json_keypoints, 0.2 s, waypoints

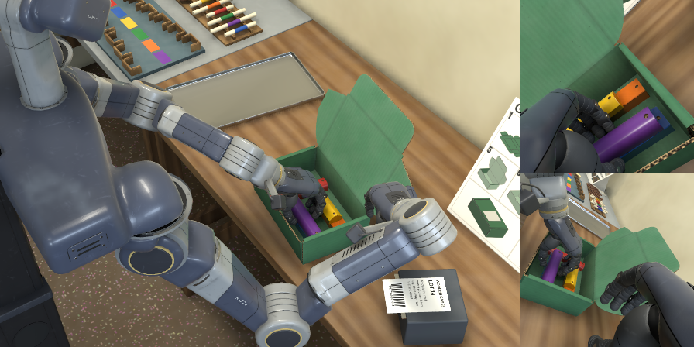R 492 -248 183, 10 24 -97, 36 90 26, 39, tips 15 20 124, 21 74 125, 4 74 126, -13 75 122, -27 77 110. L 470 -47 36, 4 -1 -100, -98 17 -4, 33, tips 15 -24 124, 21 -71 125, 4 -73 125, -12 -72 122, -27 -71 109. Base. Camera -173 -942 1259, 37 61 -70, 84 -54 -3
{"right": {"points": [480.0, -276.9, 299.4, 481.3, -275.2, 175.8, 502.5, -221.7, 191.1], "thumb": [14.9, 19.6, 123.9], "index": [21.4, 73.9, 125.1], "middle": [3.6, 74.4, 125.6], "ring": [-12.8, 74.8, 121.5], "little": [-27.3, 76.8, 109.5]}, "left": {"points": [465.7, -45.8, 155.9, 444.3, -42.3, 34.9, 496.5, -51.4, 37.0], "thumb": [14.9, -23.8, 124.0], "index": [21.0, -70.7, 125.2], "middle": [4.0, -73.0, 124.7], "ring": [-12.0, -71.7, 121.9], "little": [-27.3, -70.5, 109.0]}, "base": [0.0, 0.0, 0.000]}

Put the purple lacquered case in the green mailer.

{"right": {"points": [480.3, -276.9, 299.3, 481.5, -275.2, 175.7, 502.7, -221.9, 190.9], "thumb": [15.0, 19.4, 124.0], "index": [21.4, 73.5, 125.5], "middle": [3.6, 74.5, 125.6]}, "left": {"points": [466.7, -46.2, 165.2, 444.5, -42.8, 44.3, 497.3, -51.9, 46.3], "thumb": [15.1, -23.7, 124.0], "index": [21.0, -71.5, 125.1], "middle": [3.9, -74.0, 124.9], "ring": [-11.9, -72.0, 121.8], "little": [-27.4, -70.7, 109.0]}, "base": [0.2, 0.1, 0.000]}
